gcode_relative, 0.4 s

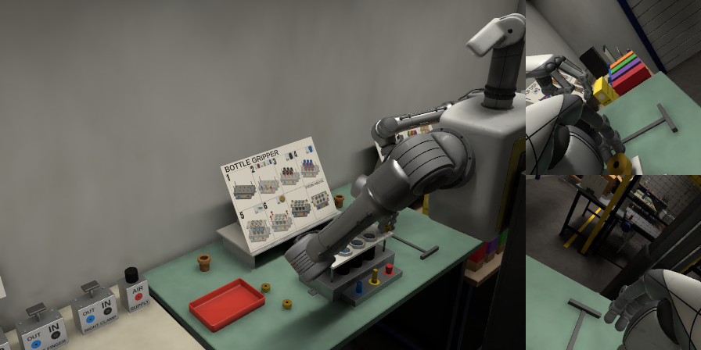R 462 -307 191, 0 0 -100, -98 18 0, 37, tips 14 24 134, 26 77 135, 6 77 136, -11 43 71. L 399 -138 151, 4 -17 -99, -15 97 -17, 26, tips 14 -25 135, 26 -67 135, 6 -66 135, -11 -46 60. Base. Camera -432 1122 1016, 69 -59 -42, -66 -75 -1

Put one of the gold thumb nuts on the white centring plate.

T1 G91 G1 X0.0 Y0.0 Z0.0 A0.0 B0.0 C0.0 S36.9
T2 G91 G1 X1.1 Y4.0 Z14.1 A0.1 B0.1 C-2.0 S40.0
T2 M100 (thumb) -1.4 7.5 -0.8
T2 M100 (index) 0.2 -11.0 0.3
T2 M100 (middle) 0.0 -14.0 -0.6
T2 M100 (ring) 0.0 1.5 4.8
